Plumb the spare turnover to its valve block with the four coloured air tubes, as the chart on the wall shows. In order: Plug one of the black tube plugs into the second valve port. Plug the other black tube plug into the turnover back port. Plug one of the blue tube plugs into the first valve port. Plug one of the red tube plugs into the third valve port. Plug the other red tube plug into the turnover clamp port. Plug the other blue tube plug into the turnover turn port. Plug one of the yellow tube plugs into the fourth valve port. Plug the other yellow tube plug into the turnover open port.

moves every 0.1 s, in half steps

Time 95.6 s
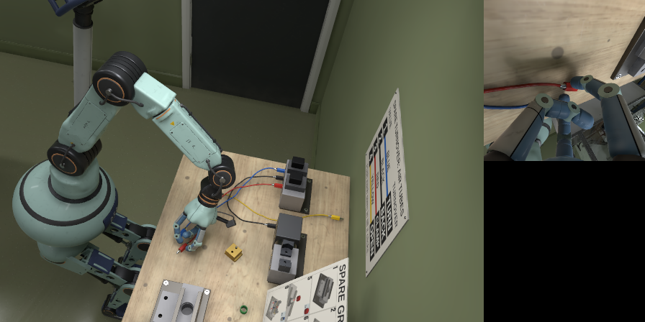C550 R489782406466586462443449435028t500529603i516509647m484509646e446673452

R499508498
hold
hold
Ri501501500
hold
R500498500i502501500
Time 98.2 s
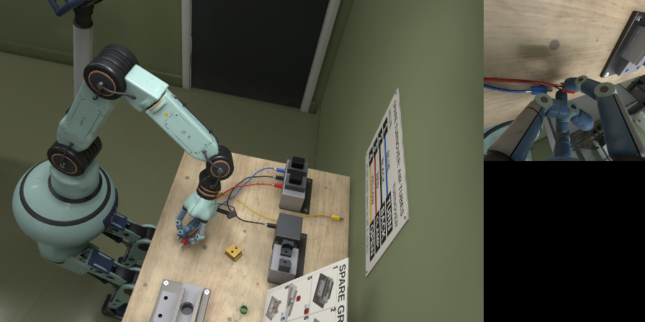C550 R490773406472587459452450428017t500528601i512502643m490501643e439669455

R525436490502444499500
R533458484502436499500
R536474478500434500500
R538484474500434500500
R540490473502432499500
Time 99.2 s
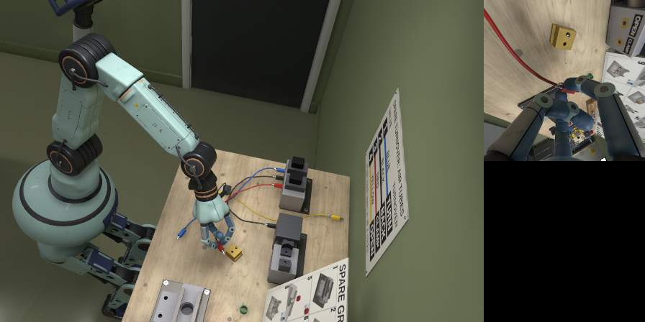C550 R512761394526589463552454427017t500528601i511502643m490500643e428665456

R545500469500430500500
R546502468500432500500
R550504467501432502500
R555508469500434503500
R548512479498454501500
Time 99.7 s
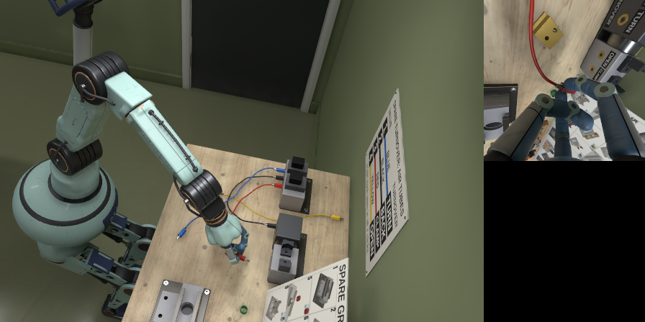C550 R525762386541590486585456471017t500528601i511502643m490500643e438670446

R537514488500472500500
R519508495
R506502498
hold
hold
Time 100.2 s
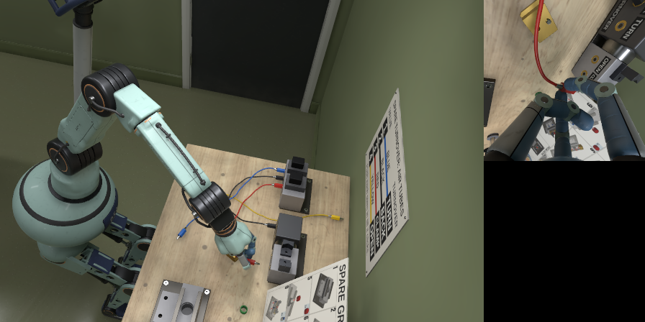C550 R530764384543590491588456481017t500528601i511502643m490500643e442673442

R503510500500496500500
R507520499500492500500
R513526503500490500500
R515528509500490500500
R519526511500490500500
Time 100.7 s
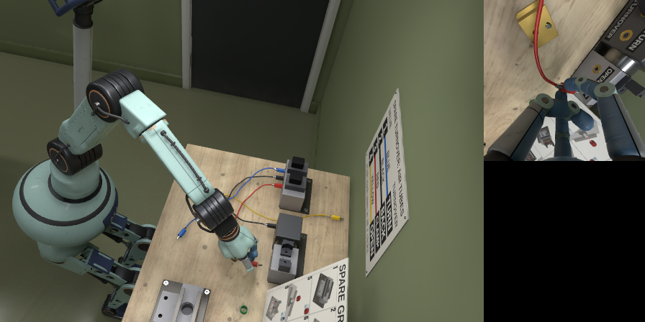C550 R533770386543590494589456488017t500528601i511502643m490500643e445675440

R518522509498490501500
R514518504498492501500
R511510501500494500500
R511504501
R512502498
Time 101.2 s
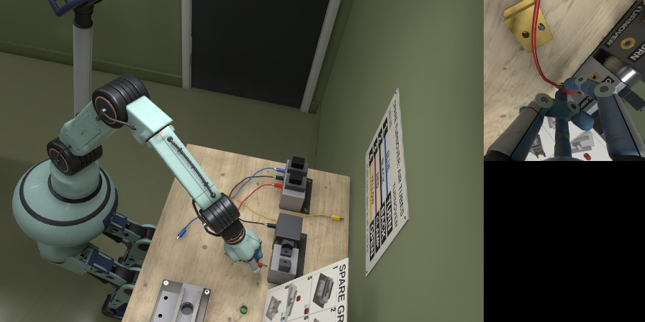C550 R537773387543590497590457493017t500528601i511502643m490500643e448678438

R513500497
R513498497
R512500498
R512500498
hold
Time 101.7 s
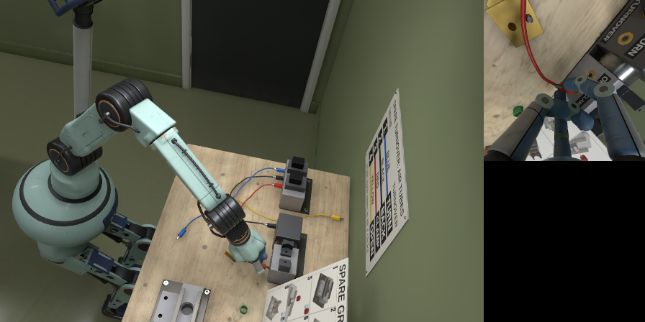C550 R540773386543590496590457493017t500528601i511500643m489498643e450679437

hold
hold
hold
R510500497
R518500493
R521500494
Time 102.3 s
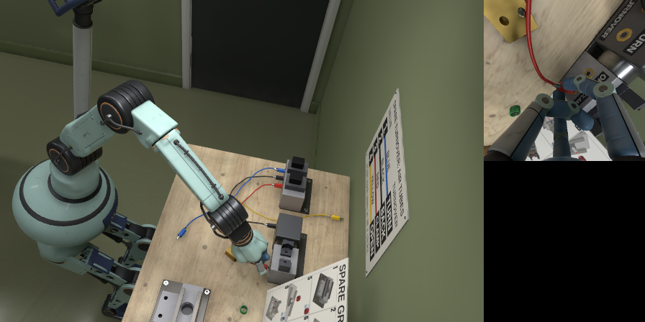C550 R542773385543590497590457493017t500528601i512498642m490496642e451680436

R517500496500500500500
R509500498
R504500499
R497500500
R494500499
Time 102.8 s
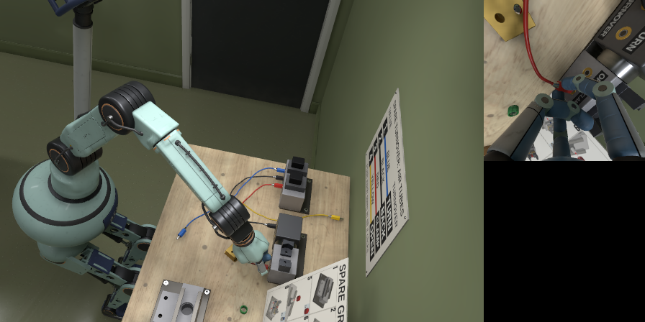C550 R542773385543590497590457493017t500528601i512498642m490496642e452681436

R496500501
hold
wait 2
Rt500501502i502503499m496504500
Rt500500499i508505499m492505499
hold
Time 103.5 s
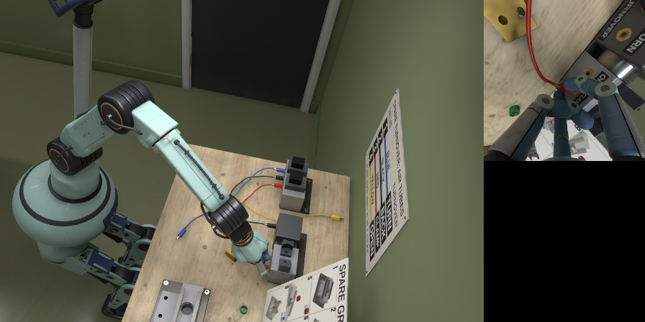C550 R541773386543590497590457493020t500528602i513501642m487499642e451680436

Ri509505500m490506501
Ri501503503m498505504
Rt500500501i495502503m504504503
Ri492501502m506502502
Rt500500502i495501503m505501502
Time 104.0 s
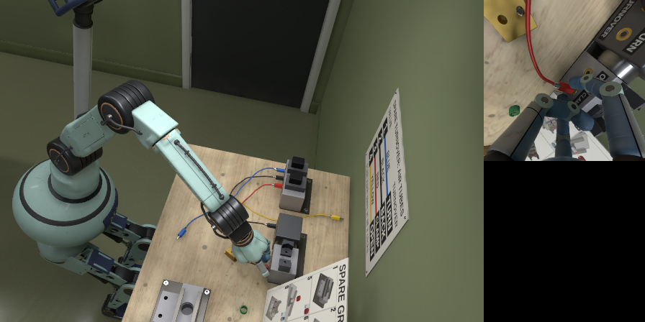C550 R541773386543590497590457493025t500528601i515507645m484506645e452680436

Rt500501502i498501502
Rm501501501
hold
hold
R487500503499508493500
R474502506499516483500
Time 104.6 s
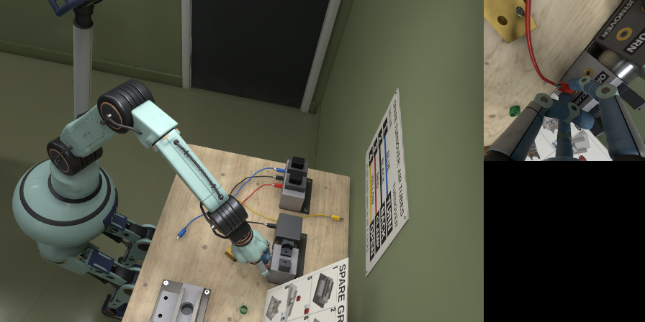C550 R541773386544590496589455491024t500529603i514508647m486508647e450679437

R471504508498518481500
R477508506496514485500
R487508503498508491500
hold
hold
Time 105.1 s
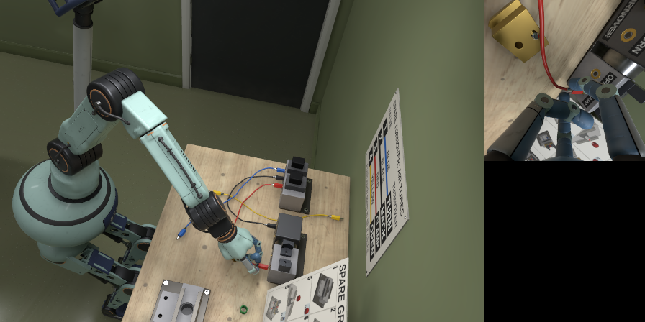C550 R536774387553584489582445483024t500529603i514508647m486508647e445675441

hold
Ri492495499m508495499
Ri487493495m513493495
Ri485492493
Ri483492489m514493491
Ri483493489m517492489
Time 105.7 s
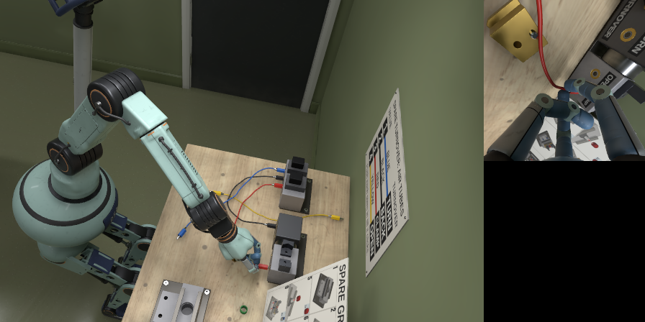C550 R536774387553584489582445483015t500529603i508503646m491503646e445675441

Ri484494490m517493489
Rt500499498m517494490
hold
hold
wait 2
R510498500
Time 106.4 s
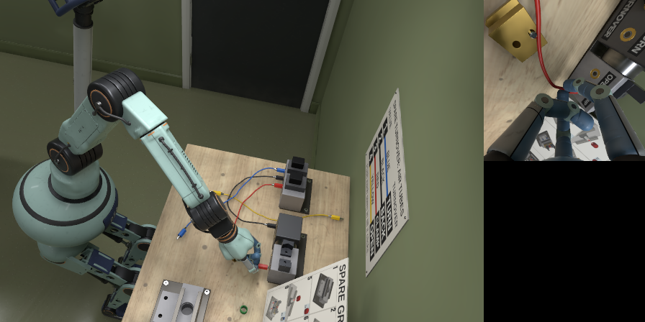C550 R536774387553584489582445483014t500528601i508502645m491502645e445675441

R525494496
R529494495
R531494493t500501502
R527496496i485505495m515505495
R525498495t500500499i486509496m514508496
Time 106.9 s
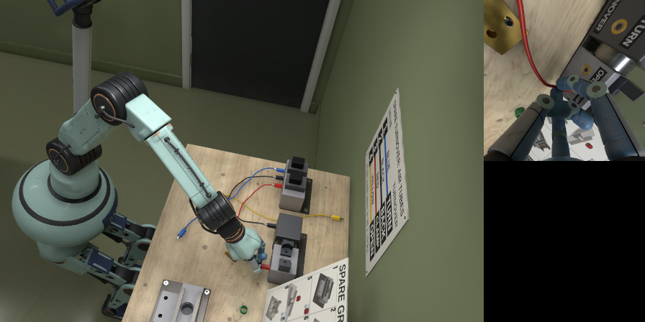C550 R541773386553584489582446483019t500528602i508491641m492491642e448677439

Ri487509497m514509497
R513500497i484507494m517507494
R503502500i484507495
R491506502
R484508503
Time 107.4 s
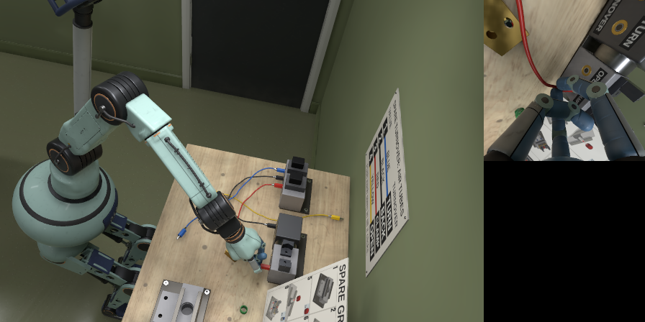C550 R540773386553584489582446483017t500528600i508493642m491493643e448677440

R483506504
R487504503
Rt500500502i484497491m518497490
Ri484495490m518495489
Rt500500499
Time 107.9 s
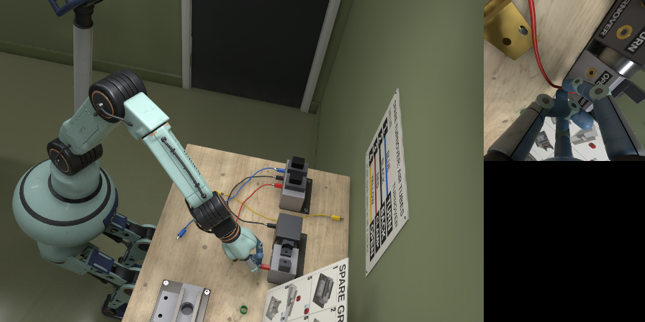C550 R538774387554584489582445483013t500528602i508500645m491500645e446676440

Ri502502499m499502499
Ri508505500m492505500
Ri508505500
Rt500500501i508505499m492504499
Ri505505501m494505501
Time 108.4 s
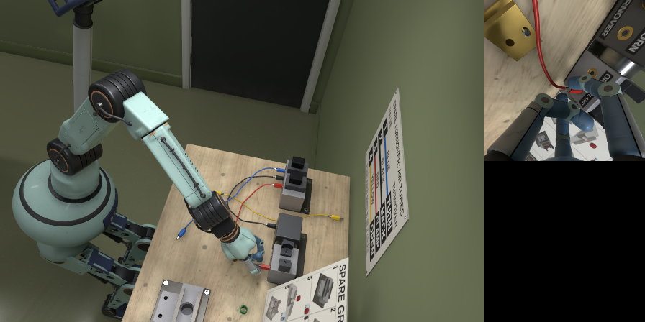C550 R538774387553584489582446483026t500528601i516506644m483505644e446676440

Rt500500502i502504502m498504502
Rm500503502
Ri499501501m502501501
Rm502501500
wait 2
R490476503500506500500
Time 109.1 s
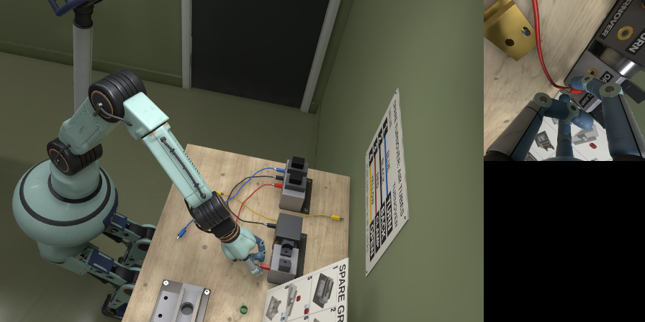C550 R538774387553584489582446483028t500528602i517509646m483510646e446676440

R476454509500516500500
R458446521498532501500
R447450533500548503500
R446464538501554502500
R452480539501554502500
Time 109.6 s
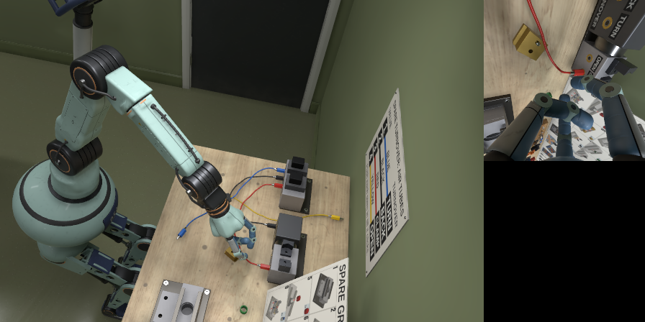C550 R526762392546584473573446458028t500528602i517509646m483510646e434667452

R453490541503556503500
R451494542503558503500
R450498543501560502500
R446500544501564502500
R444500545501568502500
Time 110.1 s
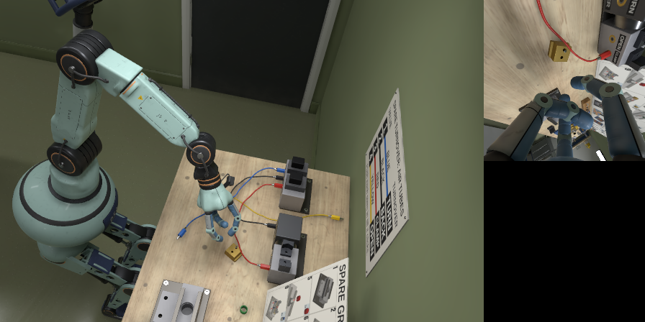C550 R512760403525585454541448425028t500528602i517509646m483510646e425664459

R445502547503570500500
R445504547503570500500
R444508548504570502500
R442510547504570502500
R444518542504572502500
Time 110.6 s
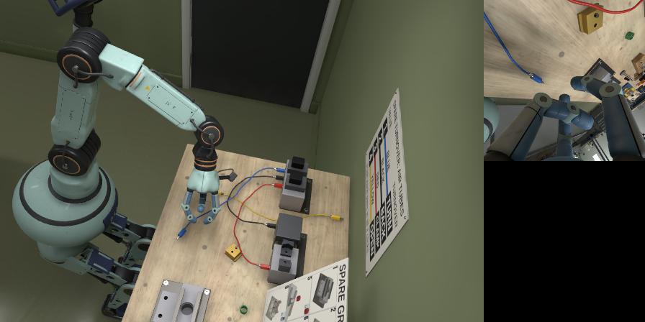C550 R496761415493586449488449415028t500528602i517509646m483510646e425664461

R448526537504566502500
R465534520503546500500
R484536505503526500500
R494524499
hold
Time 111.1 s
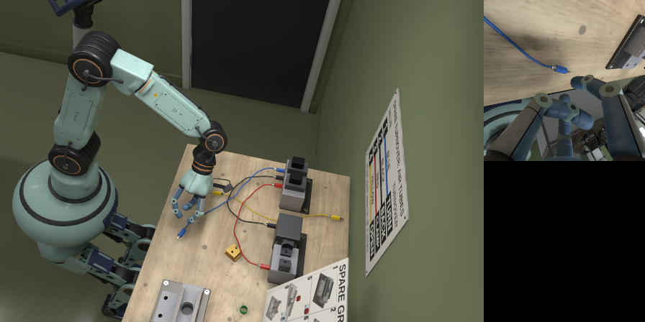C550 R487769420476586456458450424028t500528602i517509646m483510646e431666460

hold
hold
R499512498500502500500
R497526497
R496536495500502500500
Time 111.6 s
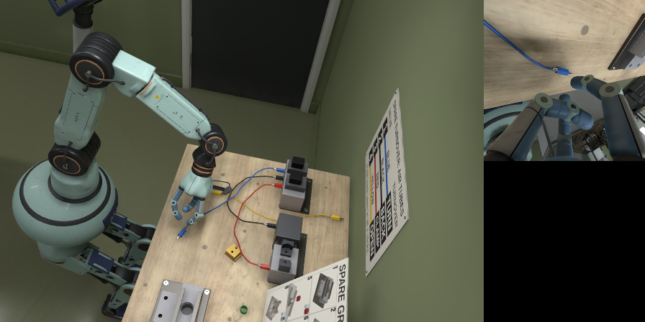C550 R487771420475587456457450425028t500528602i517509646m483510646e433666459

R496544495500502500500
R496546495
R496544495
R497532497
R499518498
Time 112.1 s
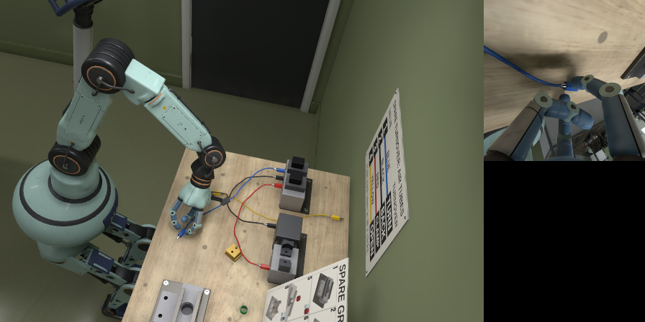C550 R486782418475586457457450425028t500528602i517509646m483510646e439669458

R499508498
hold
Ri500501501
hold
R500500500i499501502m500499501
R500498500
R500496500i500500501
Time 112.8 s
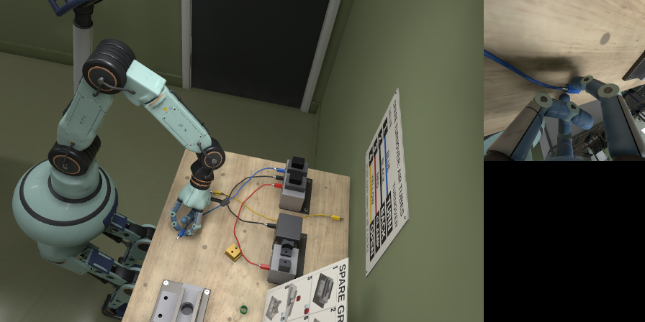C550 R486783418475586457457450425028t500528602i516510648m483509647e439669458

Ri500499500
Ri500499499
Rm500500499
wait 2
Ri489493497m511494498
Ri483490490m517491490
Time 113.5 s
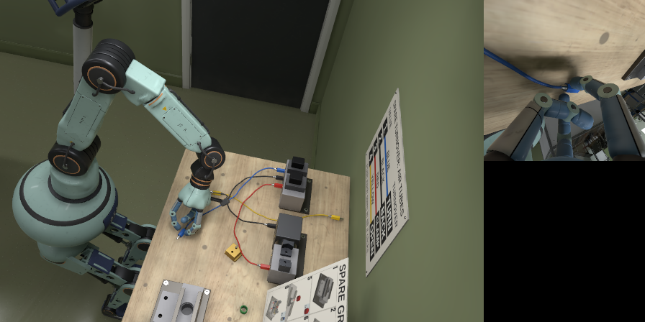C550 R486783418475587457457450425024t500528602i514508647m486508646e439669458

Ri483490490m517491490
Ri483492489m517492489
Ri481496489m519496489
Ri481497489m520498489
Rt500500498
hold
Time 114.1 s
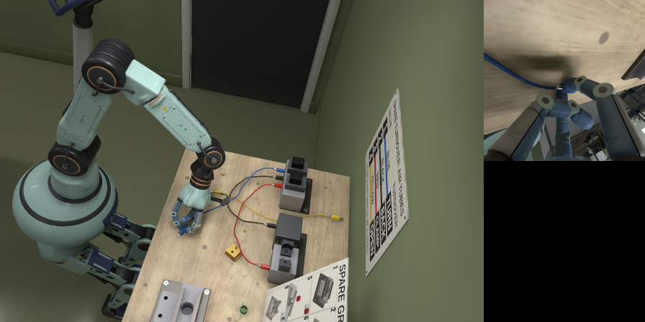C550 R486783418475586457457450425017t500528601i511502644m489502644e439669458

hold
R501478502500494500500
R504452505500486500500
R509432505502474499500
R518426503502462499500
